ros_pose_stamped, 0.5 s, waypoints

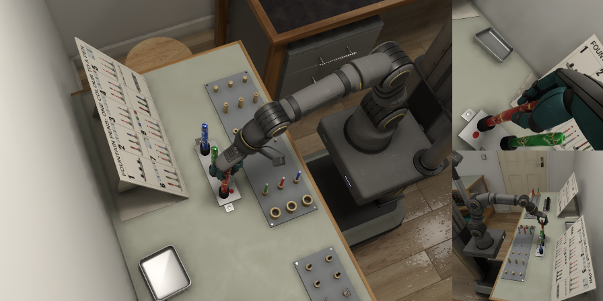R 559 49 1008, 0 0 -100, 100 1 0, 11, tips 14 26 104, 18 49 105, 4 51 106. Base. Camera 776 476 2148, -19 -39 -90, -92 38 3
pose: {position: {x: 0.5590, y: 0.0489, z: 1.0076}, orientation: {x: 0.704, y: 0.710, z: -0.001, w: 0.000}}
gripper: {position: 0.0115}
thumb: {thumb_x: 0.0136, thumb_y: 0.0259, thumb_z: 0.1043}
index: {index_x: 0.0182, index_y: 0.0492, index_z: 0.1052}
middle: {middle_x: 0.0037, middle_y: 0.0508, middle_z: 0.1057}
base: {forward: 0.0000, left: 0.0000, turn_left: 0.000}

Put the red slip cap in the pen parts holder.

pose: {position: {x: 0.5596, y: 0.0488, z: 1.0236}, orientation: {x: 0.704, y: 0.710, z: -0.001, w: 0.000}}
gripper: {position: 0.0000}
thumb: {thumb_x: 0.0140, thumb_y: 0.0320, thumb_z: 0.1028}
index: {index_x: 0.0178, index_y: 0.0454, index_z: 0.1039}
middle: {middle_x: 0.0040, middle_y: 0.0471, middle_z: 0.1042}
base: {forward: 0.0000, left: 0.0001, turn_left: 0.000}
